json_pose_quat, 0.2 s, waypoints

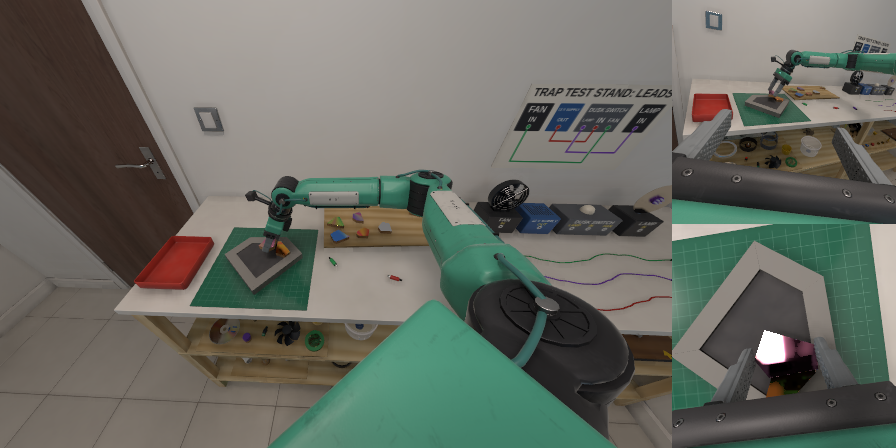R 674 -192 924, 26 33 -91, 80 -60 1, 64. L 364 393 1133, 43 -90 -7, -90 -43 2, 110. Base. Head -37 41. Camera 122 -50 1454, 60 -46 -66, -61 -79 0
{"right": {"position": [0.674, -0.192, 0.924], "rotation": [0.094, -0.873, -0.437, -0.194], "gripper": 0.064}, "left": {"position": [0.364, 0.393, 1.133], "rotation": [0.369, 0.621, -0.386, 0.573], "gripper": 0.110}, "base": [0.000, 0.000, 0.000], "head": [-0.653, 0.714]}

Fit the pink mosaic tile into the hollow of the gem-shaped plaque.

{"right": {"position": [0.677, -0.189, 0.917], "rotation": [0.097, -0.872, -0.437, -0.197], "gripper": 0.053}, "left": {"position": [0.364, 0.393, 1.134], "rotation": [0.369, 0.621, -0.387, 0.573]}}
